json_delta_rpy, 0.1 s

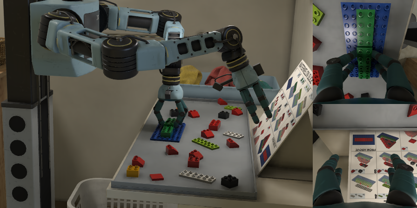R 663 -248 176, 48 0 -88, 0 100 0, 112, tips 19 -66 131, 19 66 131, -19 66 131, -19 -66 131. L 383 24 40, 1 -2 -100, -100 2 -1, 22, tips 18 18 132, 19 -20 132, -19 -34 131, -19 34 131. Base. Camera 552 -1675 559, -12 96 -26, 99 13 3

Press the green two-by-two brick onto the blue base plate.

{"left": {"position": {"x": 0.0, "y": -0.1, "z": -2.1}, "grip": 0.07}}
